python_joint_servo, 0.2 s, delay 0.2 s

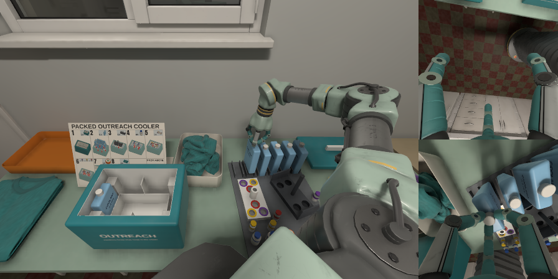R joints 93 78 -108 81 -108 86 -24, 428 -571 199, 5 7 -100, -100 -1 -5, 17, tips 0 -14 145, 18 10 146, -13 8 144. L joints -14 133 17 85 -85 112 -119, 412 464 542, 0 0 -100, 0 -100 0, 142, tips 0 82 147, 71 -41 147, -71 -41 147. Torso joints 485. Base. Head -38 41. Camera 91 -53 729, 59 -46 -66, -62 -79 0
right.servo_j([1.628, 1.365, -1.892, 1.419, -1.884, 1.496, -0.415])
right.gripper.move(0.017)
right.move_thumb(0.000, -0.014, 0.145)
right.move_index(0.018, 0.010, 0.146)
right.move_middle(-0.013, 0.008, 0.144)
left.servo_j([-0.245, 2.319, 0.291, 1.481, -1.486, 1.953, -2.079])
left.gripper.move(0.142)
left.move_thumb(0.000, 0.082, 0.147)
left.move_index(0.071, -0.041, 0.147)
left.move_middle(-0.071, -0.041, 0.147)
torso.move(0.485)
base.move(0.000, 0.000, 0.000)
head.move(-0.665, 0.720)

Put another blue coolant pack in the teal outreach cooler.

right.servo_j([1.695, 1.376, -1.877, 1.464, -1.930, 1.596, -0.437])
right.gripper.move(0.000)
right.move_thumb(0.000, 0.008, 0.132)
right.move_index(-0.012, -0.007, 0.123)
right.move_middle(0.012, -0.006, 0.126)
left.servo_j([-0.243, 2.318, 0.289, 1.482, -1.487, 1.953, -2.080])
head.move(-0.662, 0.720)
